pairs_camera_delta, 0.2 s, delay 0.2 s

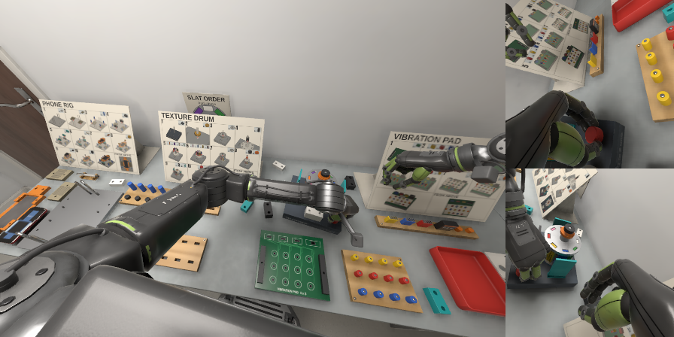R 427 44 513, -7 70 71, -62 -59 52, 9, tips 16 35 125, 23 59 126, 6 58 125, -10 40 66, -21 39 60. L 284 171 577, -1 59 81, -94 26 -20, 18, tips 15 -29 124, 24 -62 125, 6 -62 125, -10 -43 56, -22 -42 51. Base. Camera 610, 0 -66 -75

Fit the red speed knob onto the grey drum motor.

R: position x=+0 y=+0 z=+1 rotation rx=-0.1 ry=+0.0 rz=+0.0 grip=-1 thumb thumb_x=+0 thumb_y=+0 thumb_z=+0 index index_x=+0 index_y=+0 index_z=+0 middle middle_x=+0 middle_y=+0 middle_z=+0 ring ring_x=+0 ring_y=+0 ring_z=+0 little little_x=+0 little_y=+0 little_z=+0 | L: position x=+0 y=-2 z=-3 rotation rx=+0.0 ry=-0.1 rz=+0.1 grip=-15 thumb thumb_x=+2 thumb_y=-16 thumb_z=-5 index index_x=-2 index_y=+9 index_z=-3 middle middle_x=+0 middle_y=+7 middle_z=-3 ring ring_x=+0 ring_y=+0 ring_z=+0 little little_x=+1 little_y=+1 little_z=+0 | base forward=+0 left=+0 turn_left=+0.0
